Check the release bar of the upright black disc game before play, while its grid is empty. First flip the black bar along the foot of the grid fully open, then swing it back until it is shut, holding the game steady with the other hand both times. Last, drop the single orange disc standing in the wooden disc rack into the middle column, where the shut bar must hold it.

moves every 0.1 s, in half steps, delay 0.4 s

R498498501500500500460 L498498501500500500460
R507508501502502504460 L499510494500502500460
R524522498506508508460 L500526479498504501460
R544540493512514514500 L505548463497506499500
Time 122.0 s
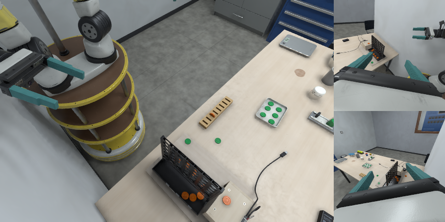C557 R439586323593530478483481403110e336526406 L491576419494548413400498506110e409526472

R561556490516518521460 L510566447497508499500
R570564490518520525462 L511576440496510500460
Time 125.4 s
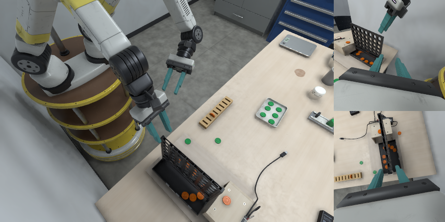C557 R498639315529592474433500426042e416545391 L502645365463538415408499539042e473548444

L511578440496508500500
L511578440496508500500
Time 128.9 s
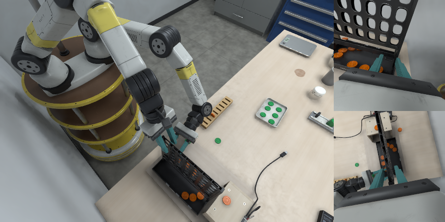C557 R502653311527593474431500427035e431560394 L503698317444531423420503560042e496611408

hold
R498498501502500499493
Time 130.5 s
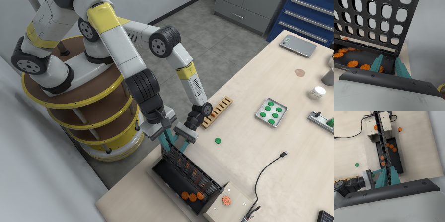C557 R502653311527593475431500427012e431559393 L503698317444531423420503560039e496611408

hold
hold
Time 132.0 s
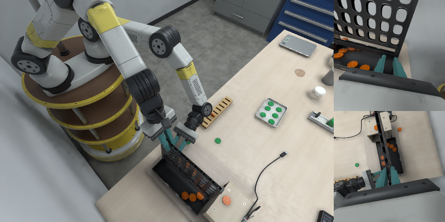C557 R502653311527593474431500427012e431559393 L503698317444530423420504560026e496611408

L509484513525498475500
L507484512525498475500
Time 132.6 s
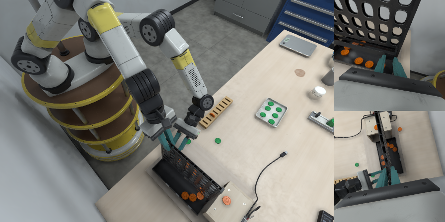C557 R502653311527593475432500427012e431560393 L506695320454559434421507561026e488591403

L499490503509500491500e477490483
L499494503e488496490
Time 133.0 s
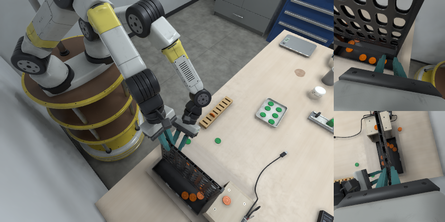C557 R502653311527593475432500427012e431560393 L508692322465576445423509563026e479580398

L497502499494498506500
L495508498488500511500
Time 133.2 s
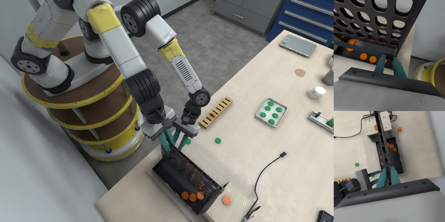C557 R502653311527593475432500427012e431560393 L508691322467579448423509563026e476578396

L494512497482500517500
L490516494477500521500
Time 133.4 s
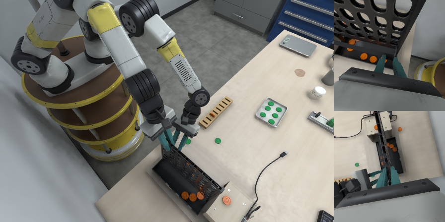C557 R502653311527593475432500427012e431560393 L508691322468579448423510563026e475578396

L489516492474500523500
L488516490474500523500
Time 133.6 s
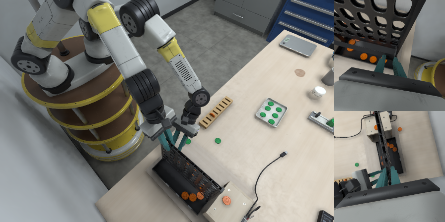C557 R502653311527593475432500427012e431560393 L508691322467578447423509563026e476579397

L486514487472500524500
L484512488474500523500
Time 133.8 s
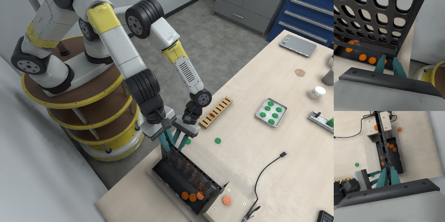C557 R502653311527593475432500427012e431559393 L507692322462572442422509562026e481583399

L484508488477500521500
L485506490481500519500
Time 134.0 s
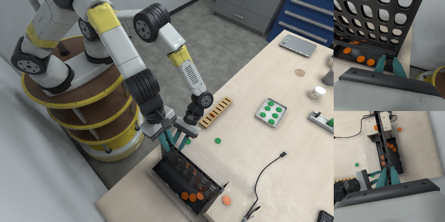C557 R502653311527593475432500427012e431559393 L506694321456562436421507561026e486589402

L488502490482500514500
L492500493489498508500
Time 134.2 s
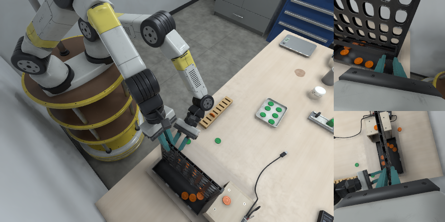C557 R502653310527593475431500427012e431559393 L505696319450551430421506561026e491597404

L494498497496498505500
hold
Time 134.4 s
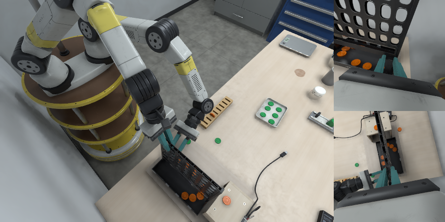C557 R502653311527593475431500427012e431559393 L504697318446540426420505560026e494605406

L495498498498500501500
hold
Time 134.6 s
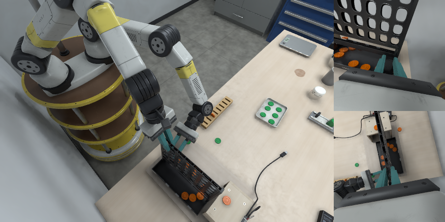C557 R502653311527593475431500427012e431559393 L503698317444532424420504560026e496610407

hold
L495498498500500500515
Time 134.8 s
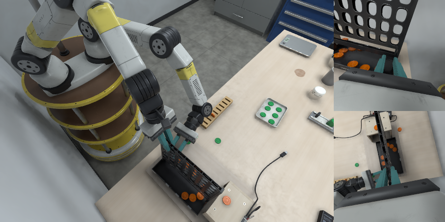C557 R502653311527593475431500427012e431559393 L503698317444529423420504560026e496612408

L495498498500500500512
hold
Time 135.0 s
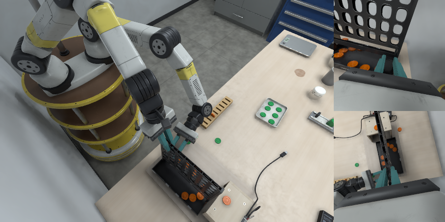C557 R502653311527593475431500427012e431559393 L503698317444529423420504560026e496612408

hold
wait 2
L499496503
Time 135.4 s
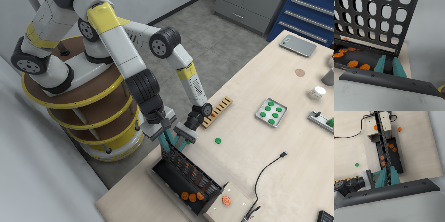C557 R502653310527593475431500427012e431559393 L503698317444529422420504560026e496612408

L508492514501504493500
R498500501500500500528 L517486527501510486500
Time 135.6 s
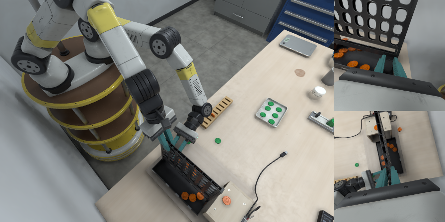C557 R502653311527593475431500427012e431559393 L503698317444529422420504560036e496612408

L526480540502516478500
L531480549504520473500
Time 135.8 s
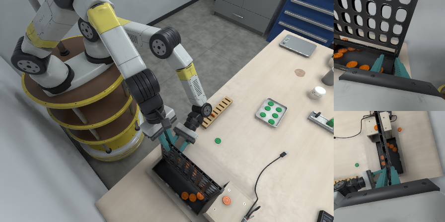C557 R502653311527593474431500427012e431560393 L502698316444529422420504560038e496612408

L533484548502520470500
L530494543504522469500
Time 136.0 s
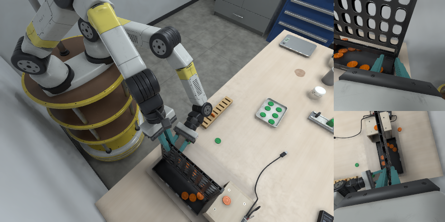C557 R502653311527593474431500427012e431559393 L503697318443530423421505561038e496611408

L527498538504522469500
L525498534504522469500
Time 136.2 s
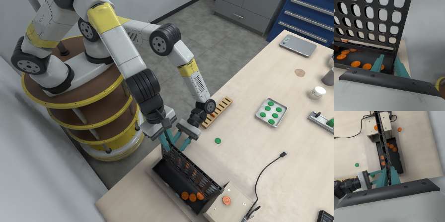C557 R502653311527593474431500427012e431560393 L506696322442535427425511565038e496609409

L528500535505522470500
R496494500 L530500534503522471500
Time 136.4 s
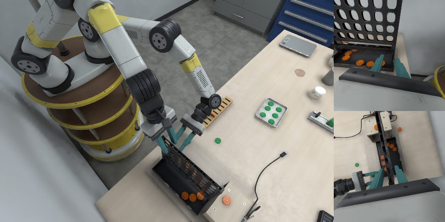C557 R502653311527593475431500427040e431560393 L510694327441542431431518570038e496605410

R493484504 L528502535502520470500
R489470508 L528500535504520469500
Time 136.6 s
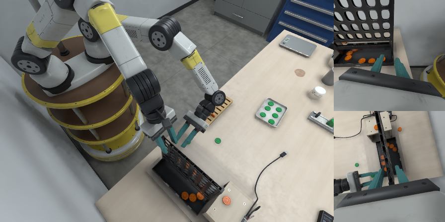C557 R502653311527593475431500427040e431560393 L513694331441550437440525576038e496603410

R482454514 L528498535504522469500e489484488
R478442514 L530498534504522469500
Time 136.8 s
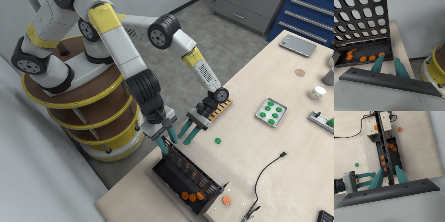C557 R502653311527593475431500427040e431560393 L517694335442558443450530581038e495601410

R468438513500498500500 L530498534504520469500
R458442507500496500500 L530500534505522470500
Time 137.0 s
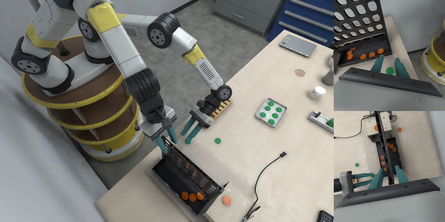C557 R502652311527593474431500427040e431559394 L520694339444564447460535585038e495599410

R444460494500494500500 L530500534505522470500
R435478480500492500500 L531498533504520469500
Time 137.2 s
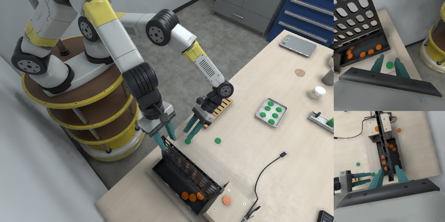C557 R500647312527593474431500427040e429556395 L524694343448571453472538588038e493596409

R428488475500490500500 L530498534502520470500
R427492473500490500500 L531498533502522470500
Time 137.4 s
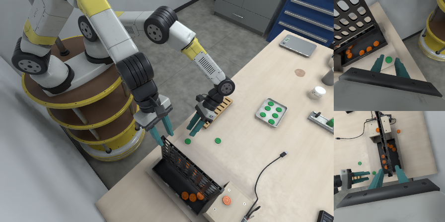C557 R497641314527593474432500427040e425552397 L527694347453578457483539590038e492593409

R427494473500490500500 L532498535504522469500
R426494472500490500500 L531496533504520469500
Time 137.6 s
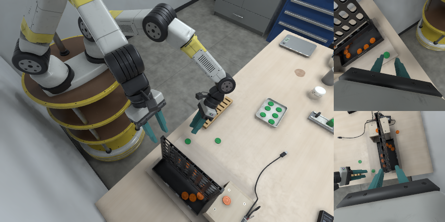C557 R492636313528593475433500425040e420548397 L531694350459583462495539592038e491591409

R426494472500488500500 L531496533504520469500
R429494472501490502500 L533496532504522469500
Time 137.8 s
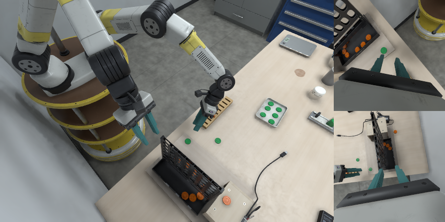C557 R484635311529593476436500423040e415544395 L535694354466588466507539592038e490587409

R438494477501492502500 L533496532504522469500
R447496481500492500500 L533496532504520469500
